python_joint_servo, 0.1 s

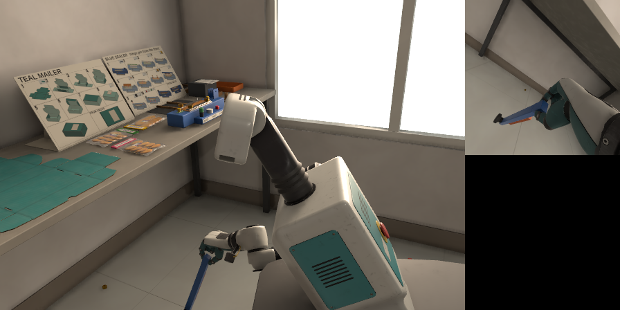R joints -4 31 126 -26 -43 61, 481 -356 461, 39 -14 -91, 86 -30 42, 5, tips 16 33 123, 16 62 125, 7 45 63, -10 43 56, -22 42 51. Torso joints 6. Base. Camera 146 661 1277, 20 -90 -38, -98 -20 -5
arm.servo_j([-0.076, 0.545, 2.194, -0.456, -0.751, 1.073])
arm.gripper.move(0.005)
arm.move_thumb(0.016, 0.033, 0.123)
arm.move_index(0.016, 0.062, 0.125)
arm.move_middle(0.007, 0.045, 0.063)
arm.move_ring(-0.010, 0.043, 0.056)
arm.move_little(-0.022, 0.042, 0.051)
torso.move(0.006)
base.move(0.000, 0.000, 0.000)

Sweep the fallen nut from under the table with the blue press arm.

arm.servo_j([-0.077, 0.550, 2.088, -0.662, -0.625, 1.275])
arm.gripper.move(0.000)
arm.move_thumb(0.020, 0.064, 0.110)
arm.move_index(0.021, 0.031, 0.111)
arm.move_middle(0.006, 0.044, 0.063)
arm.move_little(-0.021, 0.041, 0.052)
